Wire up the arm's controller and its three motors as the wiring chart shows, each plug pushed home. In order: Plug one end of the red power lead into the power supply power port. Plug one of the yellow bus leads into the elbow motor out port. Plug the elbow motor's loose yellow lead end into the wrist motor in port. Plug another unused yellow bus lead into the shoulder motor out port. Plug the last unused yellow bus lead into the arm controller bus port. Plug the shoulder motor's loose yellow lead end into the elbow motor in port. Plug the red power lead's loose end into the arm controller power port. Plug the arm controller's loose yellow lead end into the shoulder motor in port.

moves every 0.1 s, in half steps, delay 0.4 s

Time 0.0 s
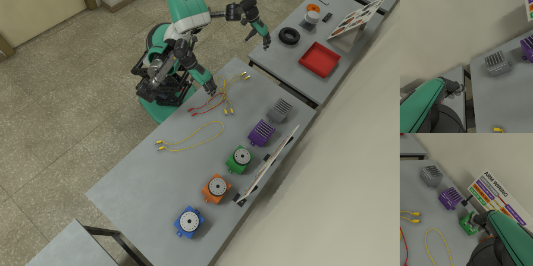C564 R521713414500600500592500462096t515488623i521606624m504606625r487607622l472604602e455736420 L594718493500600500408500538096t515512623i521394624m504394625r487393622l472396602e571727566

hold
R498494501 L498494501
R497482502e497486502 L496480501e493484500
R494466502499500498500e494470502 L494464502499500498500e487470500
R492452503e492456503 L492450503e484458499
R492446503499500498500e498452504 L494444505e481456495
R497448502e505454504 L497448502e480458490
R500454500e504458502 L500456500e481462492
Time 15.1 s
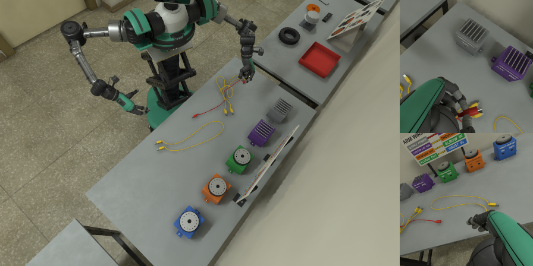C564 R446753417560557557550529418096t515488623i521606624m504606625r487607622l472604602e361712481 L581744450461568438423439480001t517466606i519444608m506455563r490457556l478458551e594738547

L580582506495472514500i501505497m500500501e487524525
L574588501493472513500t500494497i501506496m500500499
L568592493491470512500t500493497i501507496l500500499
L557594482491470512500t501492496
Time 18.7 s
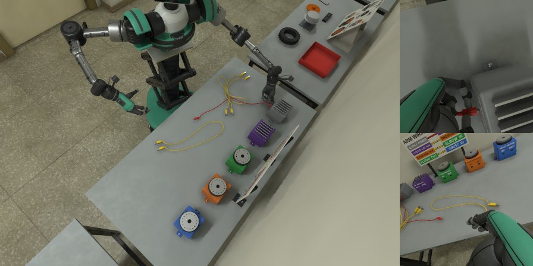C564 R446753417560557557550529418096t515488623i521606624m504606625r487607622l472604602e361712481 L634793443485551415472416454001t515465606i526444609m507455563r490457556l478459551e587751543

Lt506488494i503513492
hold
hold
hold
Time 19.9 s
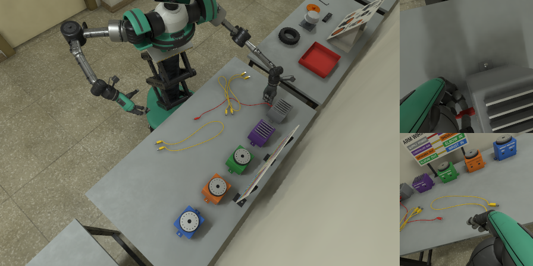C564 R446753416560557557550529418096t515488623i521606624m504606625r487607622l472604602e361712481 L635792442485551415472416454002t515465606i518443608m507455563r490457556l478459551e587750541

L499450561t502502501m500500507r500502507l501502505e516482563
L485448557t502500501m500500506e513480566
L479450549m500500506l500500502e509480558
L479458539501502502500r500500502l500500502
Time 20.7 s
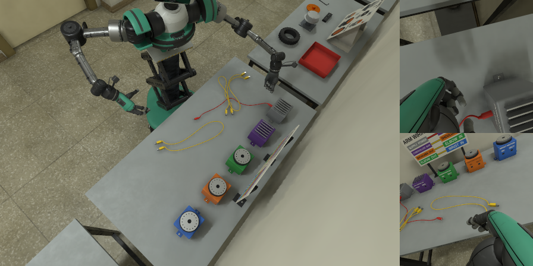C564 R446753416560557557550529418096t515488623i521606624m504606625r487607622l472604602e361711481 L635779459485551415472416454012t517472606i517434608m507456571r490459563l479461556e590746560

hold
Ll500500501 B501498501
B502490505
B505480510
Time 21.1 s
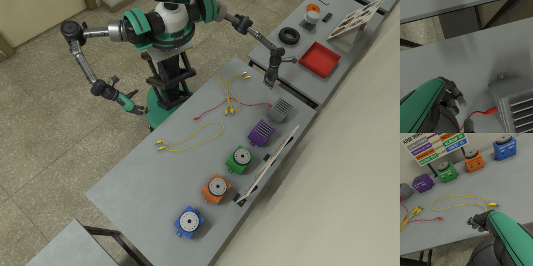C564 R446753416560557557550529418096t515488623i521606624m504606625r487607622l472604602e361711481 L633776462484551416472416454013t517472607i517434608m507456574r490459565l478461558e591745563

B508469515
B511459519
B513449524
B515442528
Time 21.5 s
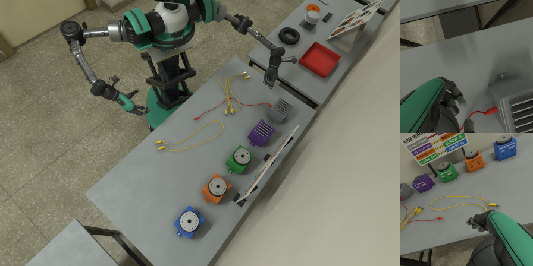C564 R446753416559557557550529419096t515488623i521606624m504606625r487607622l472604602e361711479 L633776463485551415473416454013t517472607i517434608m507456574r490460566l479461560e590745562

B517437531
B518433533
B519431534
B519430534
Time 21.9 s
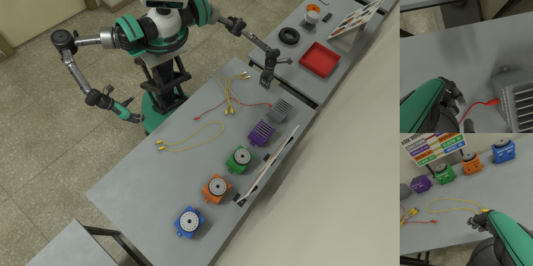C564 R441753402556557560554529421096t515488623i521606624m504606625r487607622l472604602e353711462 L626776458489551415475416453013t517472607i517434608m507456574r490460566l479461560e577745556

B519432533
B517436532
B516441529
B514448526
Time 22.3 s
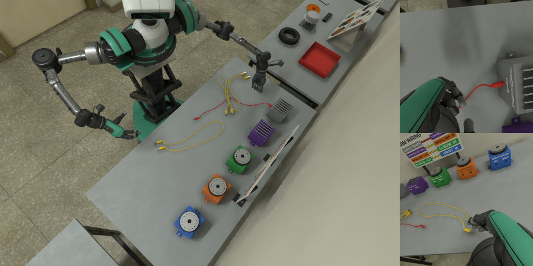C564 R435753379551557565561529427096t515488623i521606624m504606625r487607622l472604602e342711430 L614776452497551414479416450013t517472607i517434608m507456574r490460566l479461560e557745545

B512456521
B508466517
B506477511
B503488506
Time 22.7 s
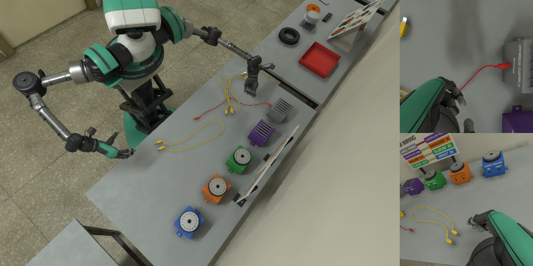C564 R432754355545556569568530432096t515488623i521606624m504606625r487607622l472604602e334711398 L603775443505551414484416449013t517472607i517434608m507456574r490460566l479461560e538745532

hold
hold
hold
hold
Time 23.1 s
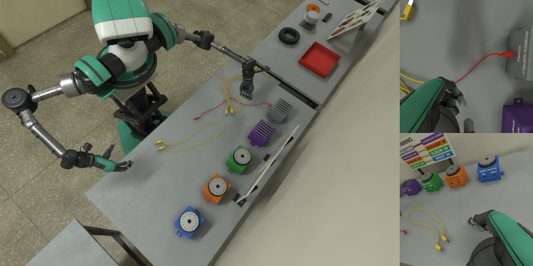C564 R431754341541556572571530436096t515488623i521606624m504606625r487607622l472604602e331711380 L597775438509552415486416448013t517472607i517434608m507456574r490460566l479461560e528745523

hold
hold
hold
hold
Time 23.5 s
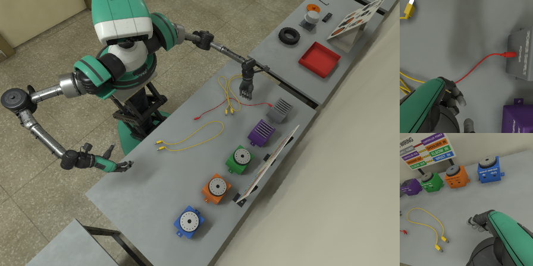C564 R431753341541557571571529436096t515488623i521606624m504606625r487607622l472604602e331711379 L597776439509551415486416448013t517472607i517434608m507456574r490460566l479461560e528745523

Lt500501502i499498504
Lt501509511i498489513
Lt502524517i497474517
Lt501531515i499466511
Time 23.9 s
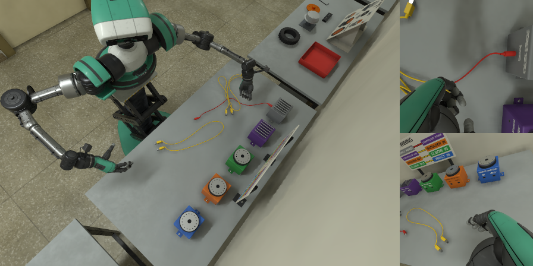C564 R431753341541557571571529436096t515488623i521606624m504606625r487607622l472604602e331711379 L597776438509551415486416448013t517472607i517434608m507456574r490460566l479461560e528745523

Lt498530506i500477504
Lt497518499i501487498
Lt497508498
hold
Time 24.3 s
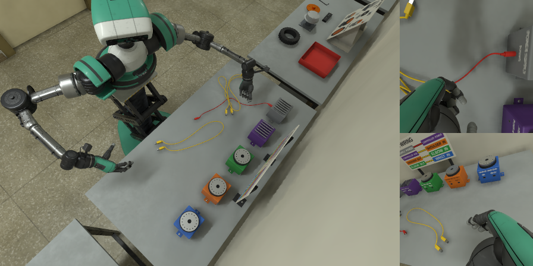C564 R431753341541557571571529436096t515488623i521606624m504606625r487607622l472604602e331711379 L597776438509551415486416448028t518482617i515421621m507456574r490460566l479461560e528745523

hold
L497500500502502499500t500498501i500502501
L481498489505514496500t500490501i500512502
L463498478508528491500t500484501i500518502
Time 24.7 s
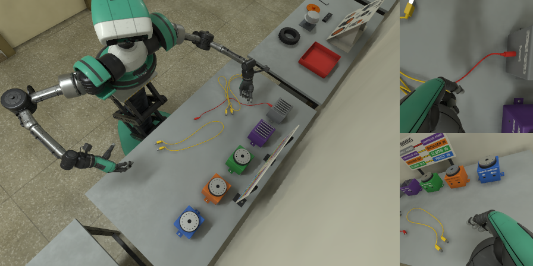C564 R431753341541557571571529436096t515488623i521606624m504606625r487607622l472604602e331711379 L597776438509551415486416448069t516510624i515396624m507456574r490460566l479461560e528745523

L448496469511536489500t500487501
L439496466511538489500i500510499
L434496460510538487500i500511500
L430498458509538485500t500499498i500512500
